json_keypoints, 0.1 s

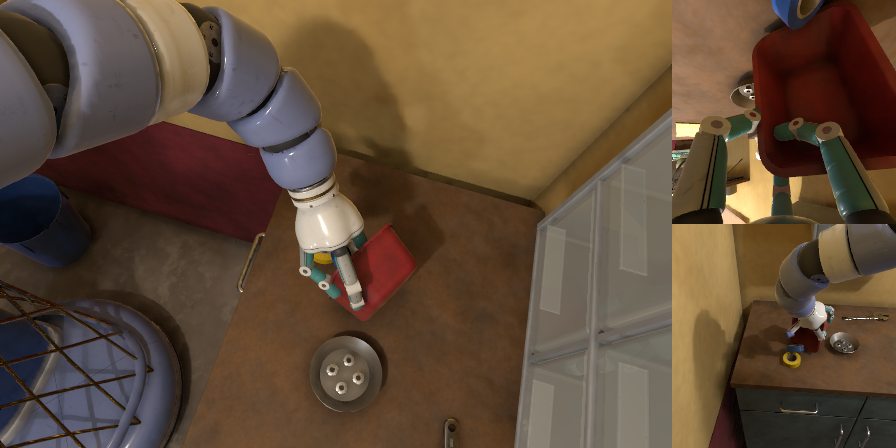R 672 301 124, 50 -42 -76, 86 20 46, 23, tips 0 -28 148, -2 -2 134, -25 9 148. Camera 659 111 731, -6 41 -91, 96 28 7
{"arm": {"points": [611.3, 350.6, 214.7, 653.2, 296.4, 113.8, 690.3, 305.0, 133.7], "thumb": [0.0, -28.5, 147.6], "index": [-2.1, -2.2, 133.6], "middle": [-25.4, 9.0, 147.5]}}

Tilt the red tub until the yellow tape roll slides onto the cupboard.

{"arm": {"points": [611.1, 349.0, 214.7, 651.4, 294.6, 113.0, 691.6, 303.9, 134.6], "thumb": [0.0, -24.7, 146.5], "index": [-12.8, -8.2, 123.3], "middle": [-21.3, 12.0, 147.0]}}
